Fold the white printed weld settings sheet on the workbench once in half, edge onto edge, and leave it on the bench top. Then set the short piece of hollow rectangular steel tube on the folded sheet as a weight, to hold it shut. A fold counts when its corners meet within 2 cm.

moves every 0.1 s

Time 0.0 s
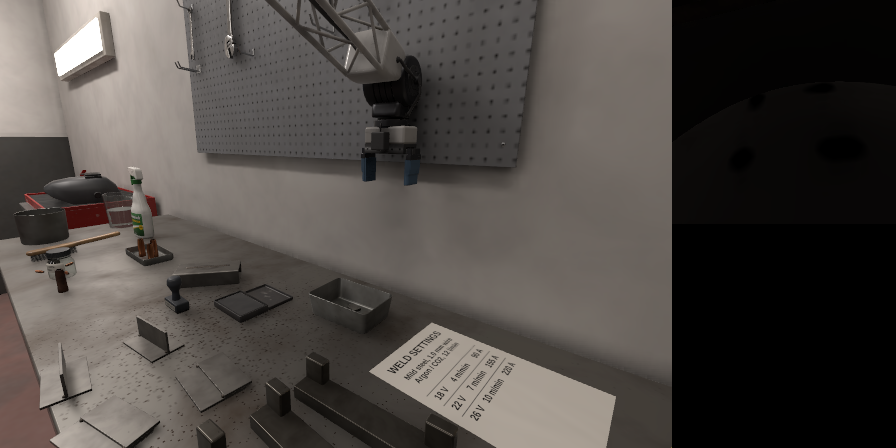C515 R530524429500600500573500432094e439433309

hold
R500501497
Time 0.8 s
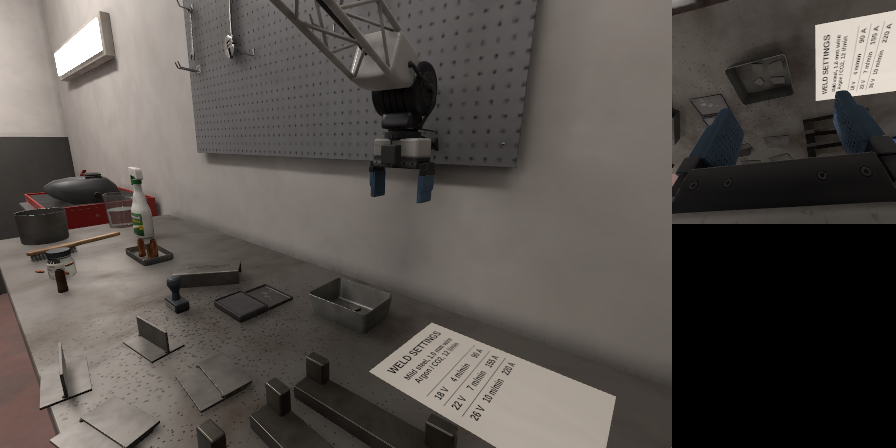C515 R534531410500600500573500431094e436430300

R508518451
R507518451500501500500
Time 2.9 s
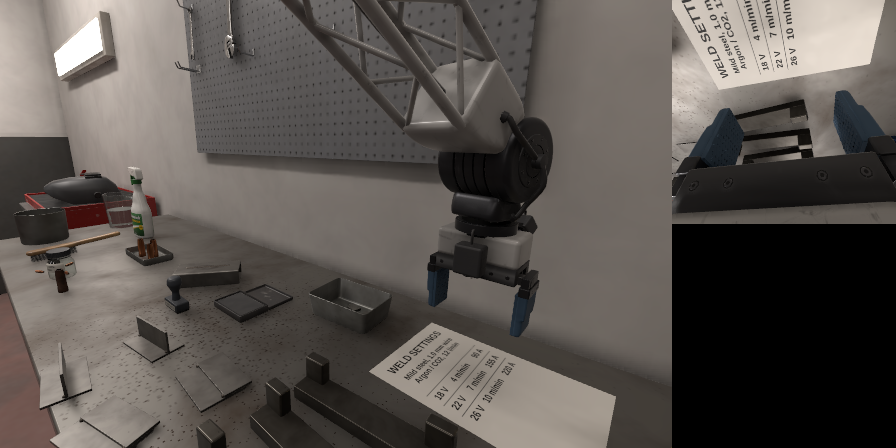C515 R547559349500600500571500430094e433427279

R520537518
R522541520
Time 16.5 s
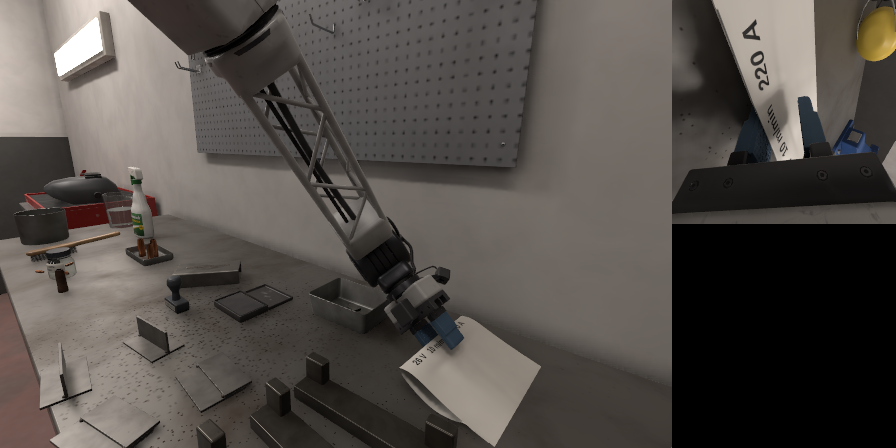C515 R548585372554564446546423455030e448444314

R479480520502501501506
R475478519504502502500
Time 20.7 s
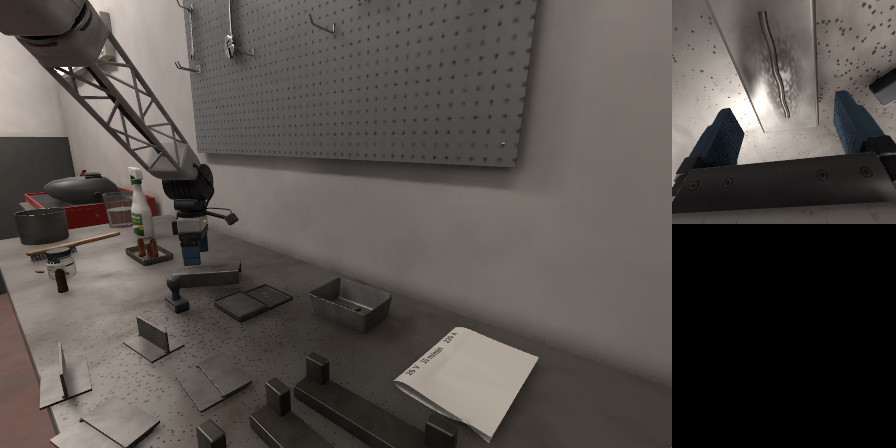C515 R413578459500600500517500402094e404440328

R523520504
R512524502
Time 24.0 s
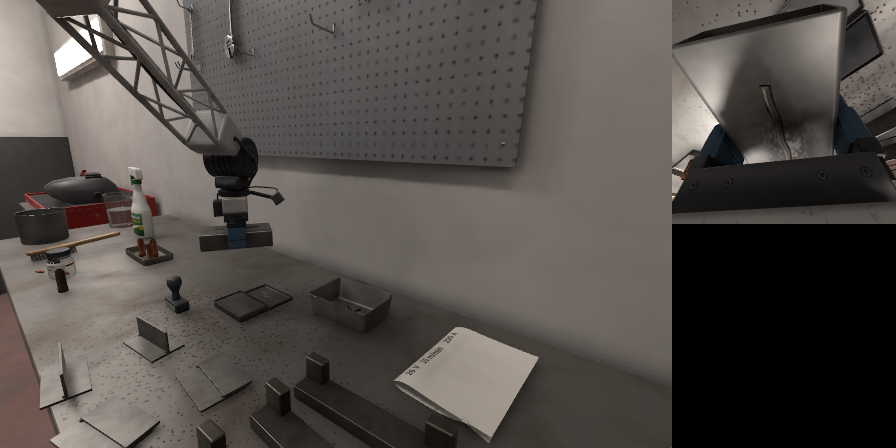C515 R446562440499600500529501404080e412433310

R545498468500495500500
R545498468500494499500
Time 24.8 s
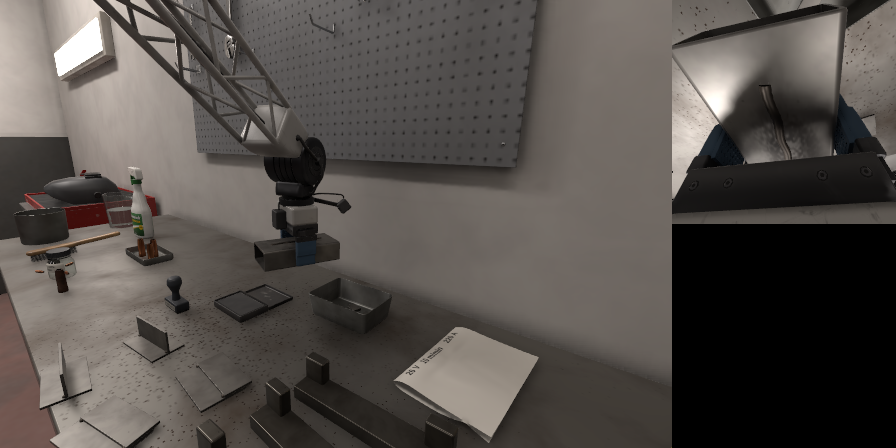C515 R484561414499600500545501411080e420431296

R545498468500495499500
R545498468500495500500
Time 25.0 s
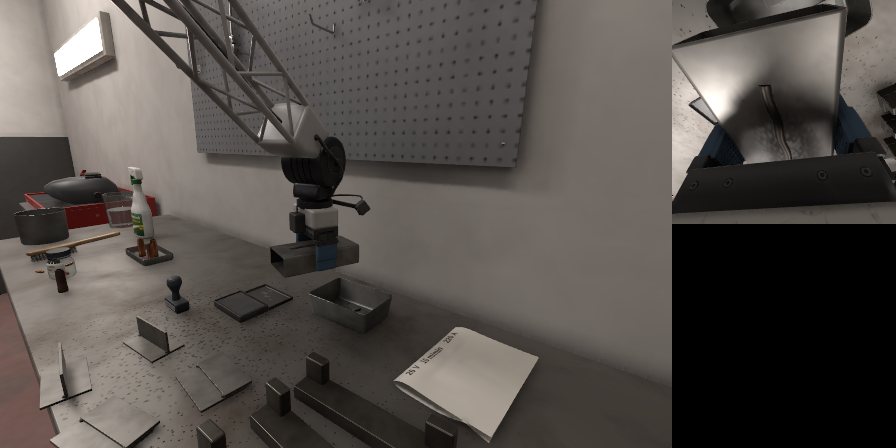C515 R494561407500600501548501412080e422430294

R545498467500494500500
R546498467499494500500
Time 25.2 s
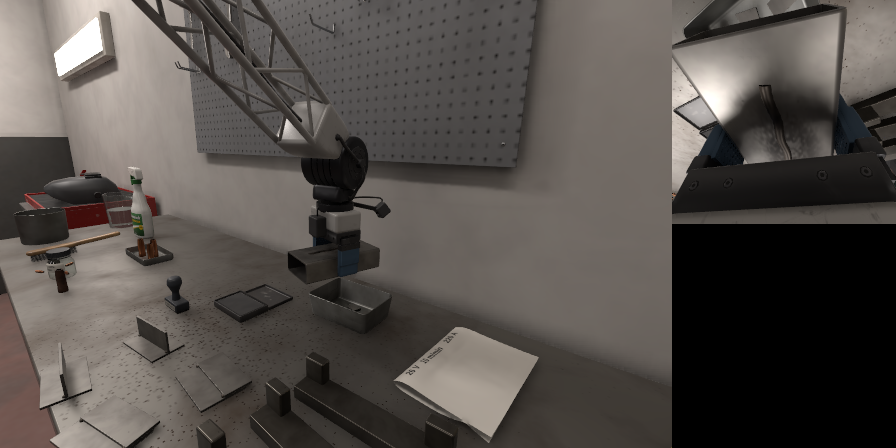C515 R503561400499600501552501415080e424430292

R546498468499495499500
R546498468500495499500
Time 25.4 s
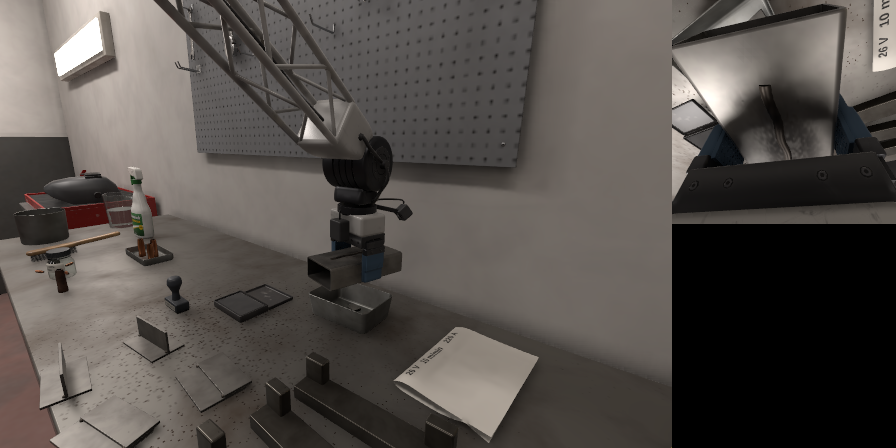C515 R513561394500600500555500417080e427430291

R545499468500494500500
R545499468500494500500
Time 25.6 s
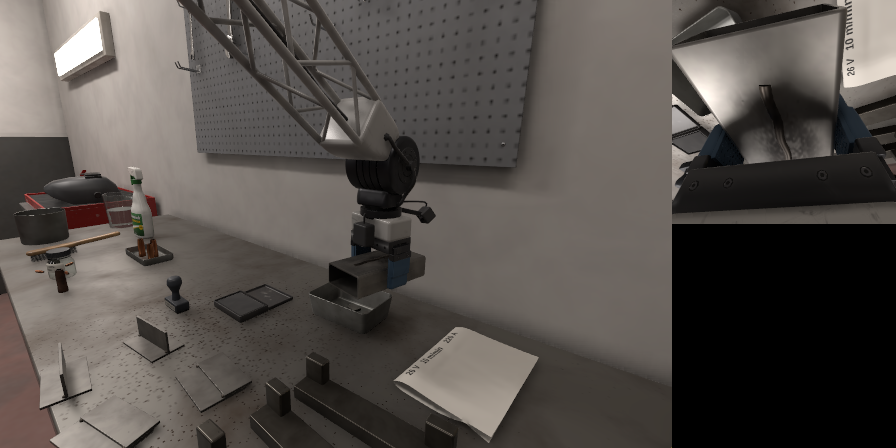C515 R523562387499600500559501419080e429431290

R546499468499495500500
R546498468499495500500
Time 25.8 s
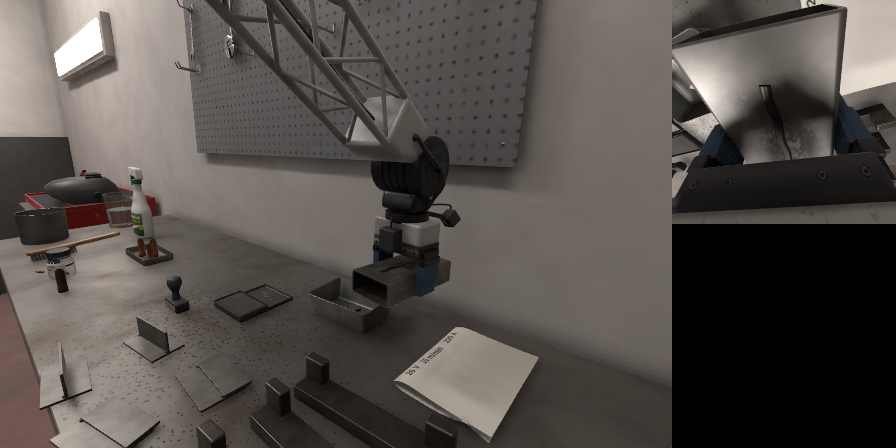C515 R532562380499600500562500422080e433431289

R546499468500494499500
R545502468500493499500
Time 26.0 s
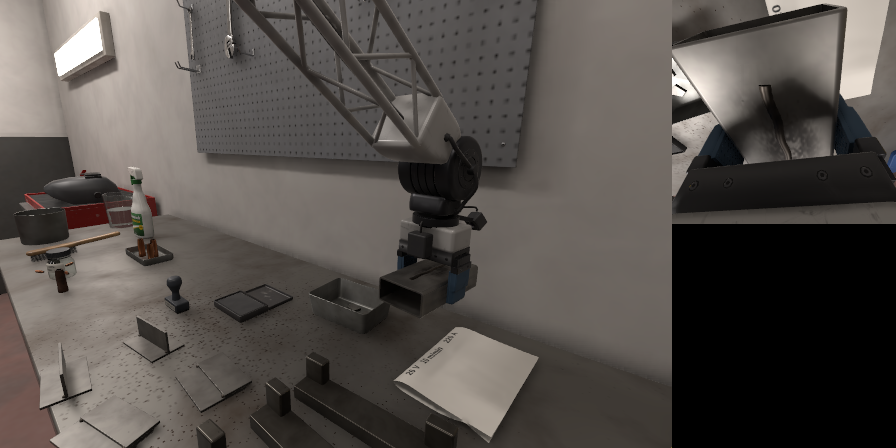C515 R542562374500600500566500425080e437432289

R544508469500492500500
R538520473
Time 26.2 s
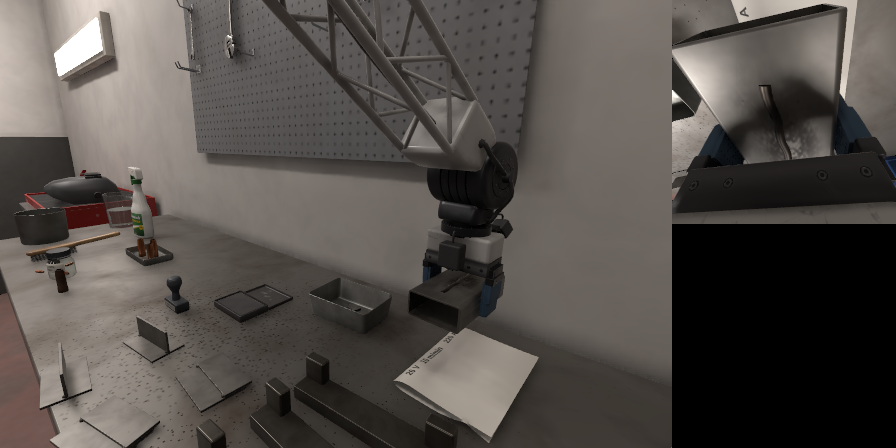C515 R551564367499600500570501429080e441433289

R530532478
R518543487
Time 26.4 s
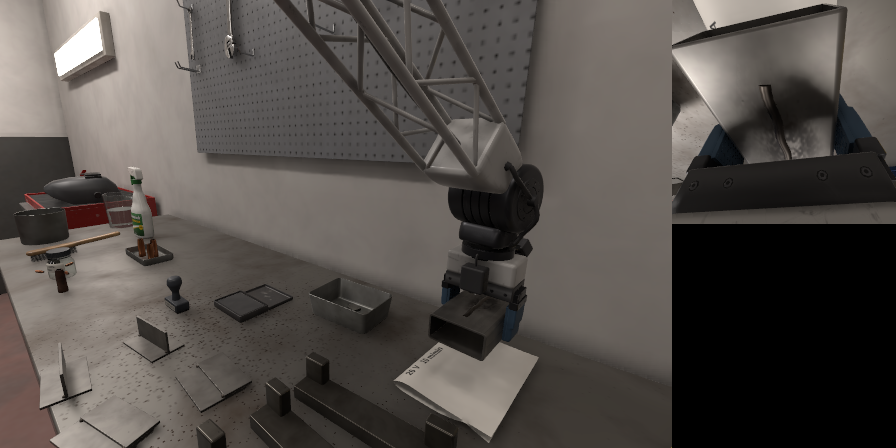C515 R557573363499600500570501429080e447435290

R507544495
R501537499
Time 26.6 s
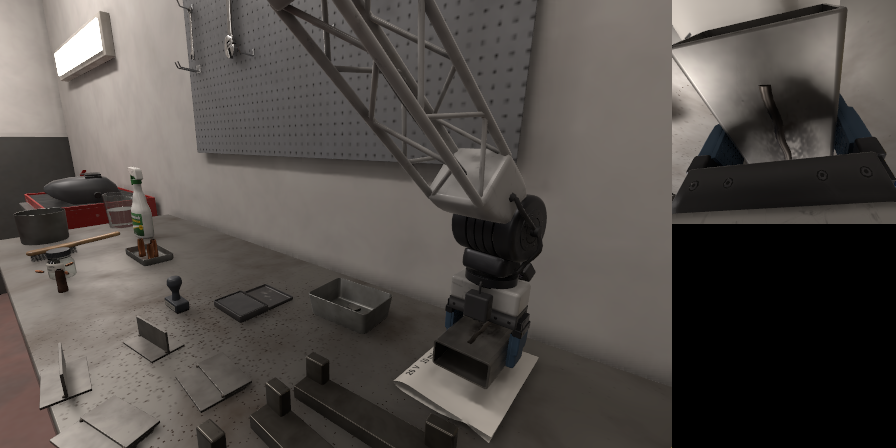C515 R557582363499600500570500429080e452438293

R500527500
R500518500
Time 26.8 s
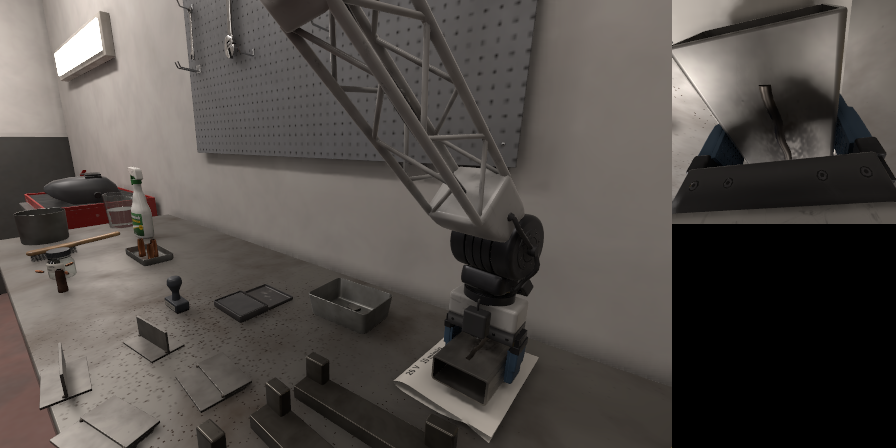C515 R558588363500600500570500429080e455440295

R499514500
R499511500
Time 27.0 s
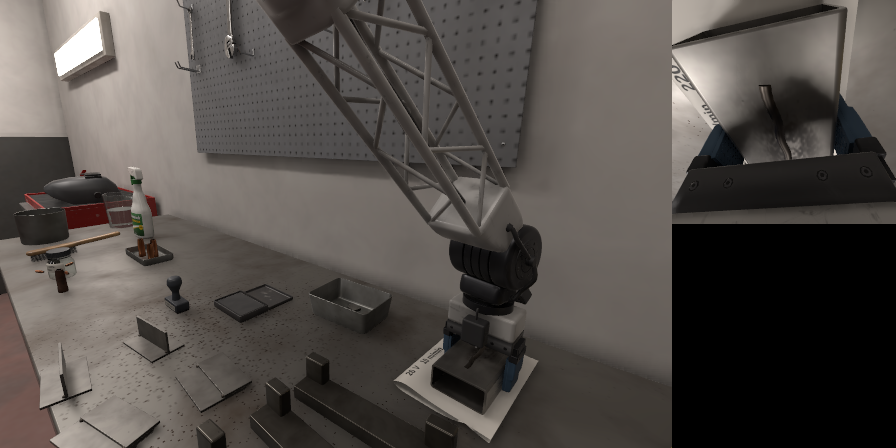C515 R557591363500600500570500429080e456441296

R500508500
R500503500
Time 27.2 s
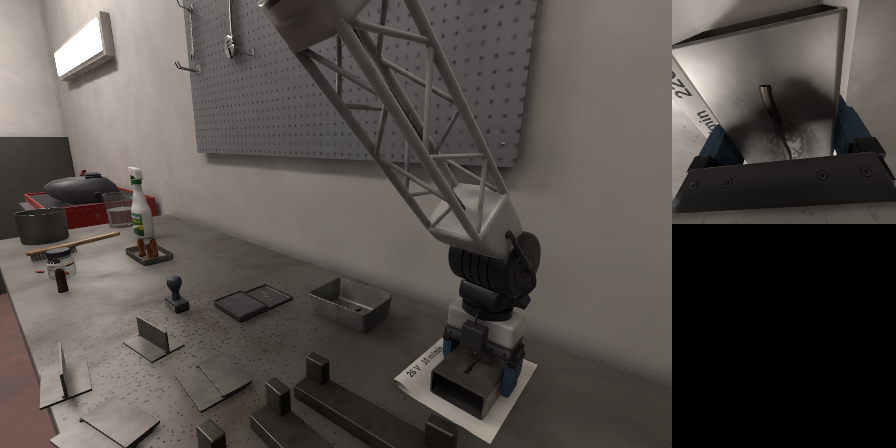C515 R557593363500600500570500429080e457442296

hold
hold
R500497500
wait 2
R500498500
R500500500500500500514
hold
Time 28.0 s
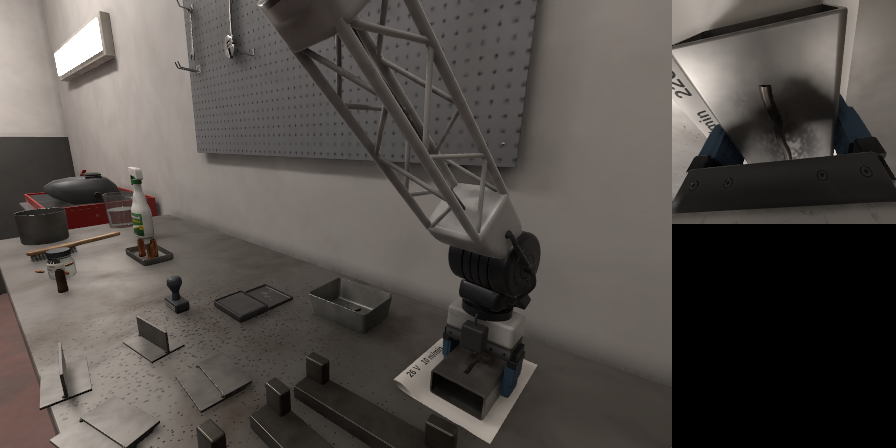C515 R557593363500600500570500429080e457442296

hold
R500500500
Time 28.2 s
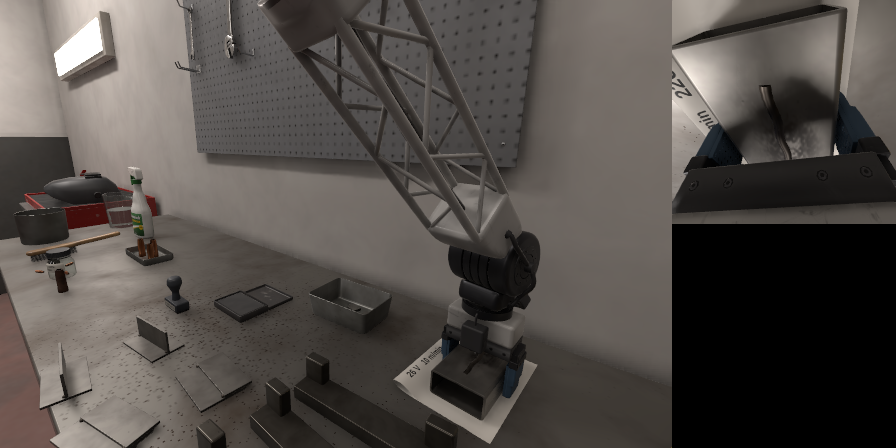C515 R557592363500600500570500429091e457442296

hold
hold
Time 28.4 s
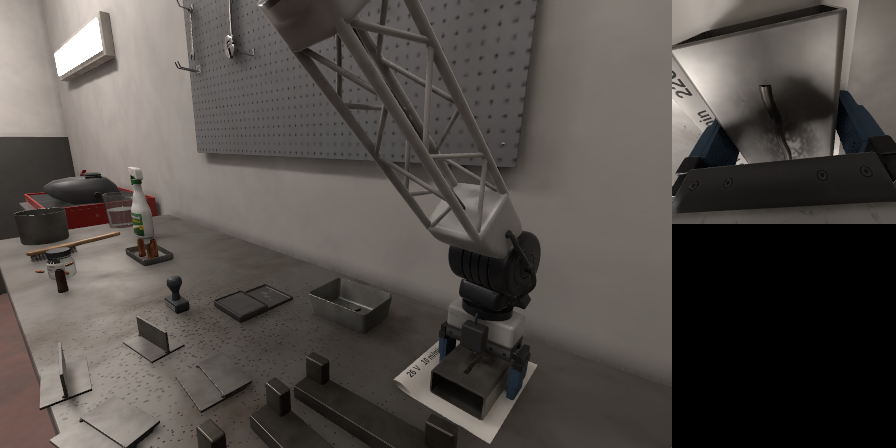C515 R557592363500600500570500429094e457442296

hold
R500497500
R500492500
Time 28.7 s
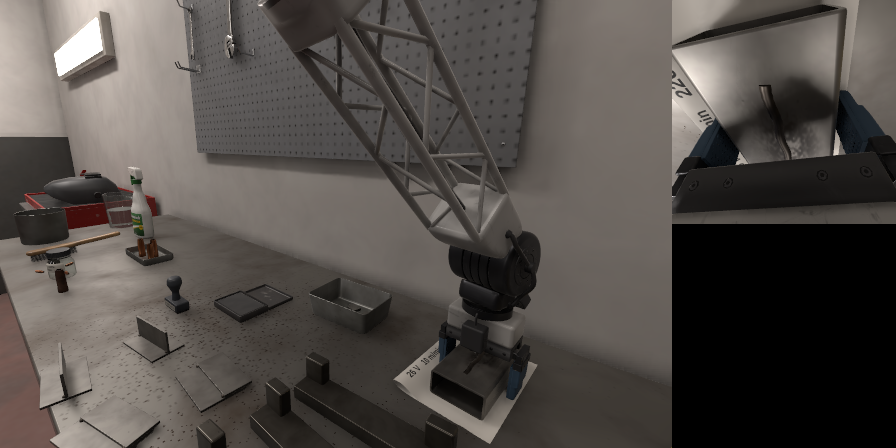C515 R557592363500600500570500429094e457442296

R500480500
R499469500
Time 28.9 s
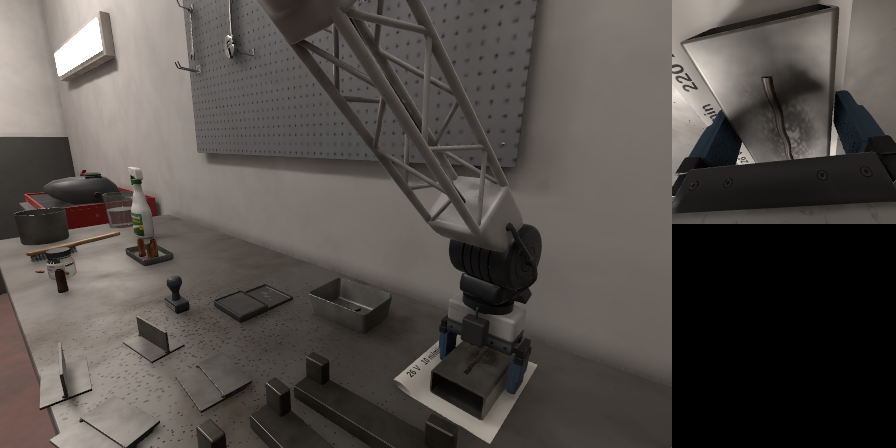C515 R557588363500600500570500429094e456441295

R495459496
R488455492
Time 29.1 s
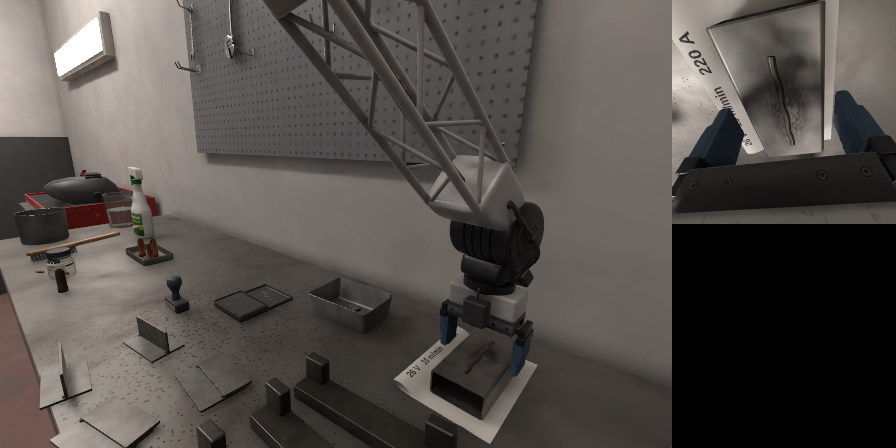C515 R556580362500600500570500429094e451438292

R478458485
R468467479
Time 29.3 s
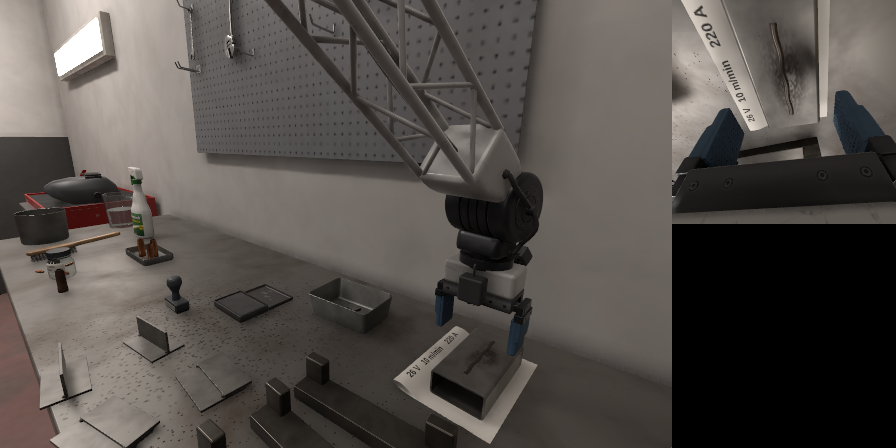C515 R552571359500600500570500429094e444434287

R466475477
R469480480
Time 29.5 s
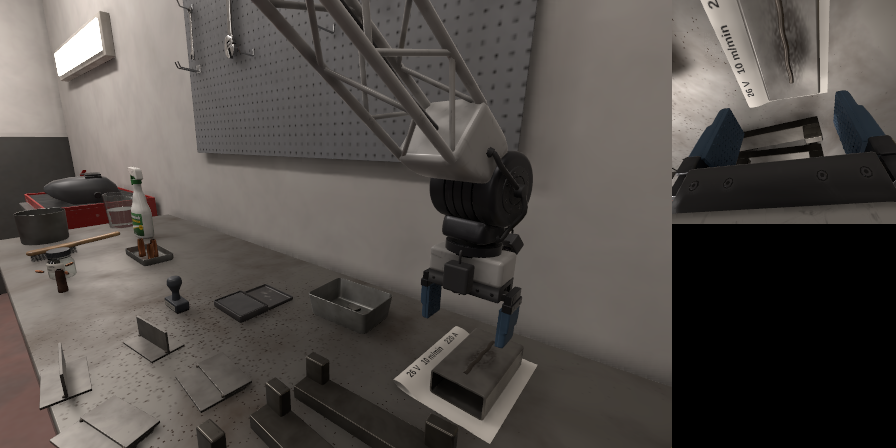C515 R545565354500600500570500429094e435431281

R477486485
R485491490
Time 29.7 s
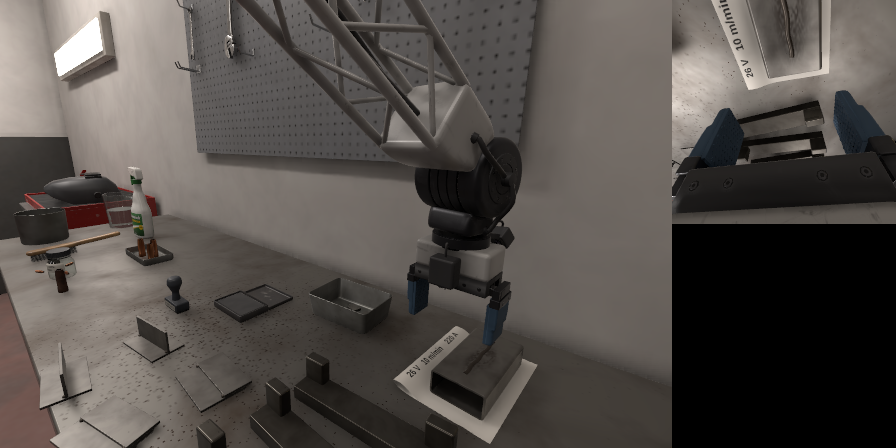C515 R539562351500600500570500429094e429429277

R493495495
hold
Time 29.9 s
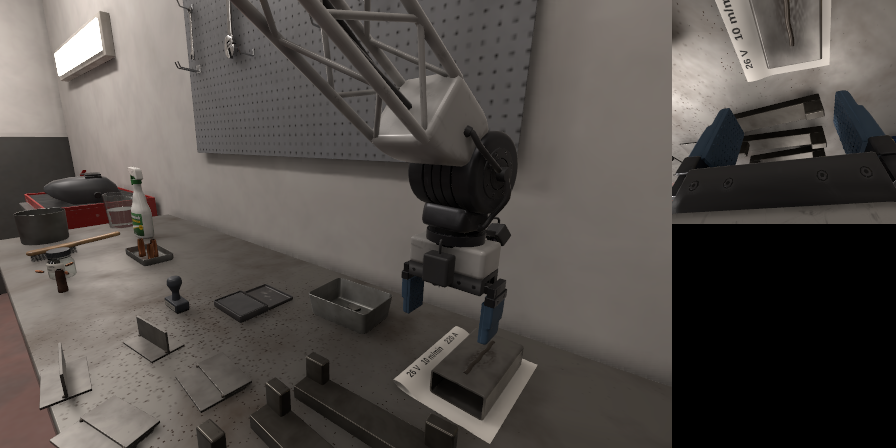C515 R538561350500600500570500429094e427428276

hold
hold
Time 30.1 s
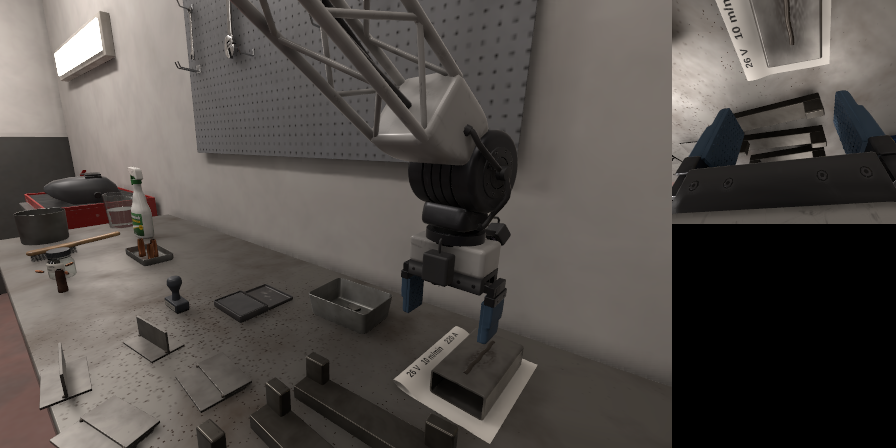C515 R538561350500600500570500429094e427428276

R500500500
hold
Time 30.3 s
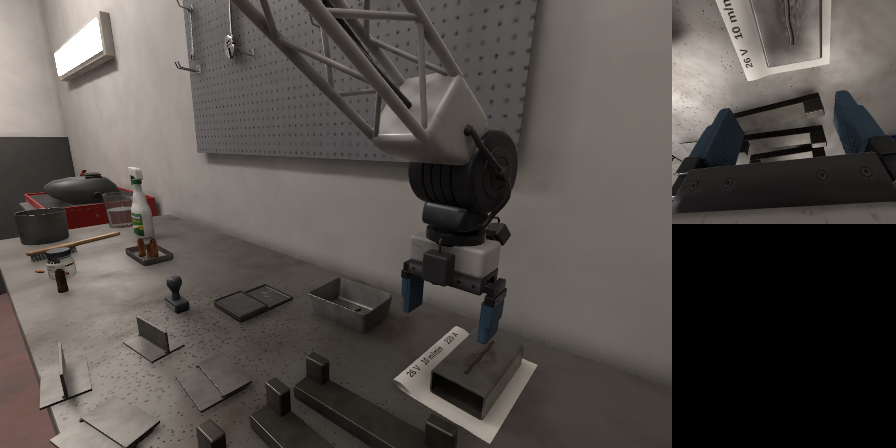C515 R538561350500600500570500429094e427428276

hold
hold
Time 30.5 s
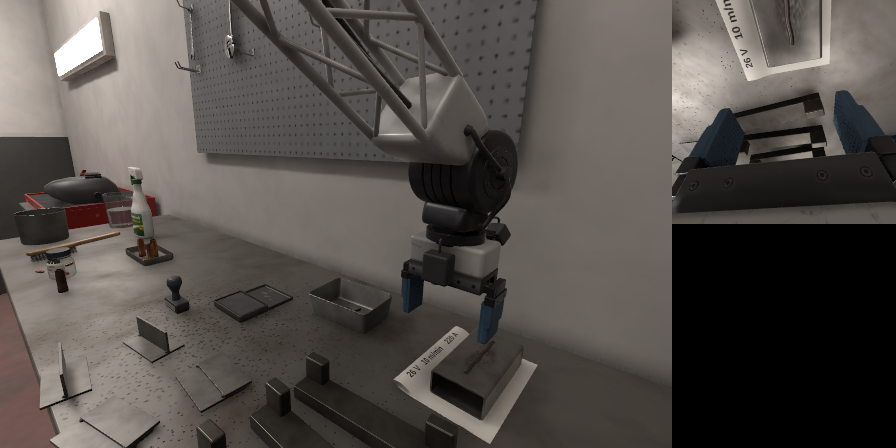C515 R538561350500600500570500429094e427428276

hold
hold
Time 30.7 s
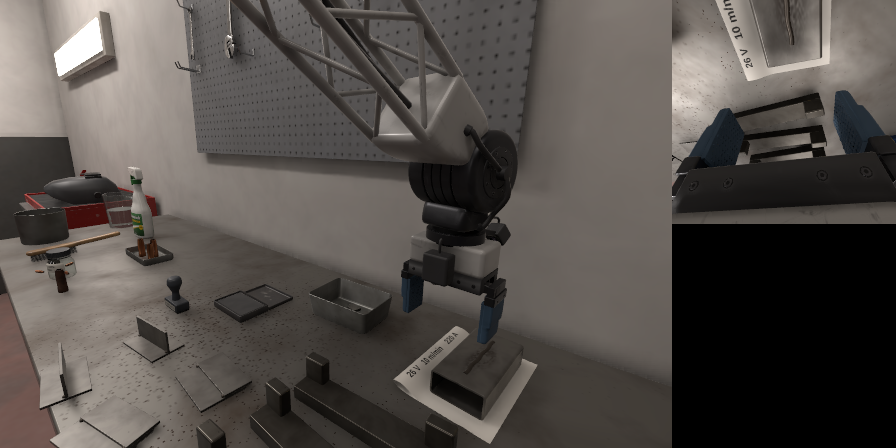C515 R538561350500600500570500429094e427428276

done
